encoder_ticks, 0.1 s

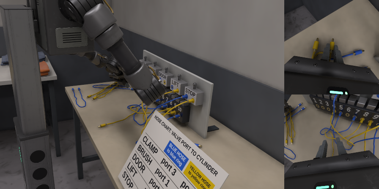R joints 33 18 -79 119 -26 -80 82, 400 21 195, 56 32 -76, 50 -87 0, 30. L joints 25 36 -40 54 -6 -37 77, 600 535 24, 53 36 -77, 56 -83 0, 13. Torso joints 944. Base. Camera -240 -1161 687, 48 80 -37, 86 -51 3
2428,2258,1151,3397,1755,1134,2982,30,2329,2454,1590,2658,1983,1628,2920,13,944,0,0,2048

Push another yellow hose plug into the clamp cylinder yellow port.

2422,2257,1160,3400,1750,1130,2977,30,2302,2510,1607,2816,1926,1548,2951,0,942,0,0,2048
